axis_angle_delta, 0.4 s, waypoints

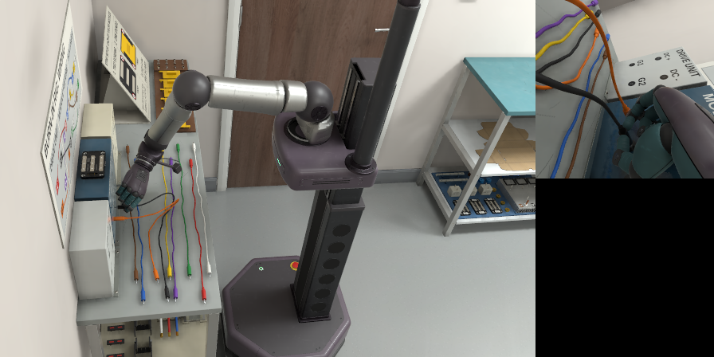R 604 34 56, 59 23 -77, -3 96 26, 1, tips 18 34 107, 19 57 108, 7 44 64, -10 42 57, -21 42 52. Base. Camera 495 1208 1295, -20 -70 -68, -98 17 11

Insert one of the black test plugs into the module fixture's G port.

position: 0.8 -0.1 0.0; rotation: -0.35 0.02 -0.94 0.5; gripper: 0.0; thumb: 0.3 2.1 -1.3; index: 0.5 -1.9 -1.3; middle: 0.0 0.1 -0.1; ring: 0.0 0.1 -0.1; little: 0.0 -0.1 0.0
base: 0.0 0.0 0.0
